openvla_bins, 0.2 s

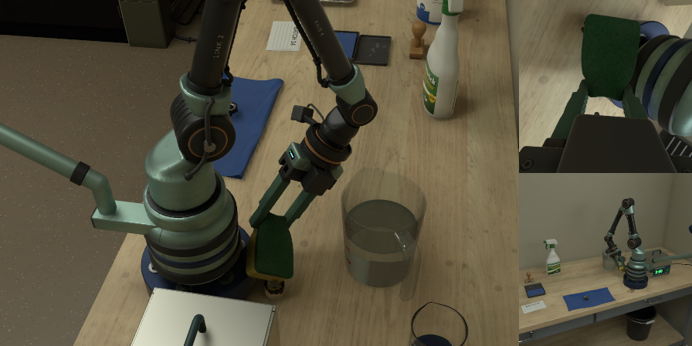R 17 75 1004, -49 72 48, -83 -22 -51, 39. Camera 825, -7 -73 -69

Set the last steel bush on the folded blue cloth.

129 132 131 128 128 128 117
